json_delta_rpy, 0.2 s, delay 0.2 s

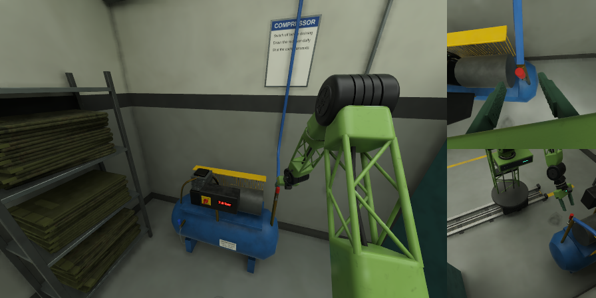R 907 94 909, 63 14 -76, 22 -97 0, 63. Base. Camera 28 222 1502, 88 27 -38, 29 -96 0

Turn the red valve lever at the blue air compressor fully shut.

{"arm": {"position": {"x": 14.1, "y": 5.2, "z": -22.8}, "rotation": {"roll": -0.1, "pitch": 0.2, "yaw": 0.0}, "grip": 0.44}}
